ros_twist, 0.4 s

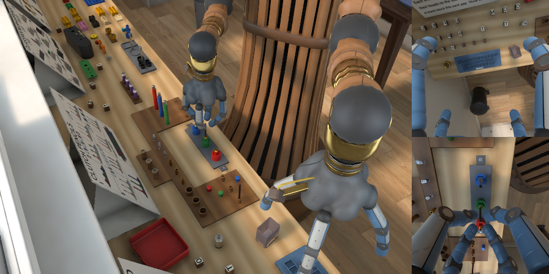R 469 -85 122, 0 0 -100, -19 98 0, 22, tips 0 -21 179, 21 0 179, -1 21 179, -21 0 178. L 849 359 360, 0 0 -100, 0 -100 0, 195, tips 0 110 179, 110 0 179, 0 -110 179, -110 0 179. Camera 1302 361 1020, -61 -33 -72, -45 89 -2

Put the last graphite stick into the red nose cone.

right_twist: {linear: {x: 0.075, y: 0.087, z: 0.059}, angular: {x: 0.00, y: 0.00, z: 0.00}}
right_gripper: {position: 0.022}
right_thumb: {thumb_x: 0.000, thumb_y: 0.000, thumb_z: 0.000}
right_index: {index_x: 0.000, index_y: 0.000, index_z: 0.000}
right_middle: {middle_x: 0.000, middle_y: 0.000, middle_z: 0.000}
right_ring: {ring_x: 0.000, ring_y: 0.000, ring_z: 0.000}
left_twist: {linear: {x: 0.000, y: 0.000, z: 0.000}, angular: {x: 0.00, y: 0.00, z: 0.00}}
left_gripper: {position: 0.195}
left_thumb: {thumb_x: 0.000, thumb_y: 0.000, thumb_z: 0.000}
left_index: {index_x: 0.000, index_y: 0.000, index_z: 0.000}
left_middle: {middle_x: 0.000, middle_y: 0.000, middle_z: 0.000}
left_ring: {ring_x: 0.000, ring_y: 0.000, ring_z: 0.000}
